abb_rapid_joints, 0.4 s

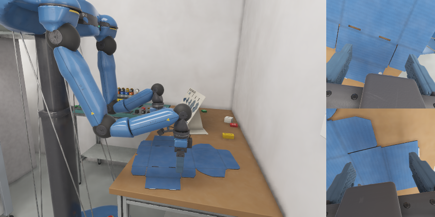R joints -4 17 93 0 -109 4, 530 -185 73, 0 0 -100, 0 -100 0, 94. L joints -11 -2 122 7 -114 -63, 408 123 108, 8 -13 -99, -98 -21 -5, 94. Torso joints 751. Base. Camera 512 -944 507, -8 96 -25, 100 9 3
T_ROB_R: MoveAbsJ [-3.9,16.5,92.6,-0.1,-109.0,3.9], vmax, fine, tool0;
T_ROB_R: g_MoveTo 94.0;
T_ROB_L: MoveAbsJ [-11.4,-2.3,122.4,7.3,-113.9,-63.4], vmax, fine, tool0;
T_ROB_L: g_MoveTo 94.0;
Set_torso [750.6];
Set_base [0.0,0.0,0.0];

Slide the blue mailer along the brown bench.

T_ROB_L: MoveAbsJ [-12.0,-3.5,122.8,7.2,-111.2,-59.2], vmax, fine, tool0;
Set_base [0.0,-0.2,0.0];
